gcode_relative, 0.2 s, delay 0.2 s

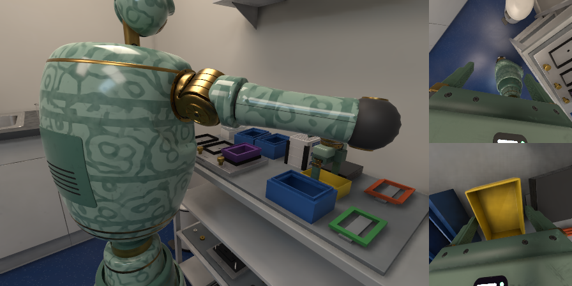R 393 -482 46, 0 0 -100, 92 -40 0, 102. L 380 345 219, 0 0 -100, 29 -96 0, 110. Base. Camera -361 -533 400, 80 50 -33, 53 -85 1

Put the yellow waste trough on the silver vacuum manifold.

T1 G91 G1 X0.7 Y0.0 Z0.6 A0.0 B0.0 C0.0 S71.1
